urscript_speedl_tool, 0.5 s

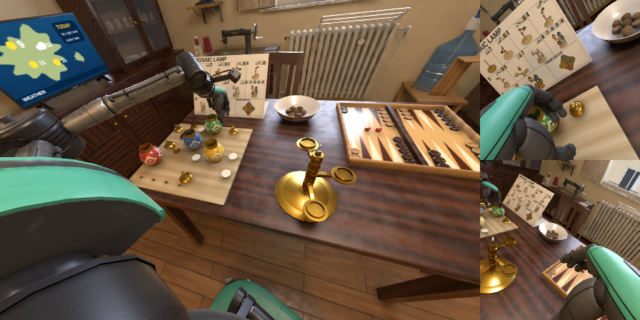R 434 130 134, -36 92 13, -12 -19 98, 96, tips 15 -12 123, 21 106 124, 4 106 125, -13 107 122, -28 104 102. L -96 308 531, 2 100 1, -17 1 -99, 40, tips 15 -19 125, 23 -74 126, 6 -74 126, -10 -40 66, -21 -39 59. Base. Head 35 37. Camera 477, -8 72 69, 99 11 0

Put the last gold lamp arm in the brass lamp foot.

speedl(in_tool([0.000, 0.000, 0.000, 0.00, 0.00, 0.00]), a=5) # right
rq_move(0) # right
set_thumb([0.000, 0.000, 0.000]) # right
set_index([0.000, 0.000, 0.000]) # right
set_middle([0.000, 0.000, 0.000]) # right
set_ring([0.000, 0.000, 0.000]) # right
set_little([0.000, 0.000, 0.000]) # right
speedl(in_tool([-0.184, -0.130, 0.059, -0.02, -0.02, -0.48]), a=5) # left
rq_move(150) # left
set_thumb([0.000, 0.000, 0.000]) # left
set_index([0.000, 0.000, 0.000]) # left
set_middle([0.000, 0.000, 0.000]) # left
set_ring([0.000, 0.000, 0.000]) # left
set_little([0.000, 0.000, 0.000]) # left
set_base([0.000, 0.000, 0.000])
set_head([0.00, 0.00])
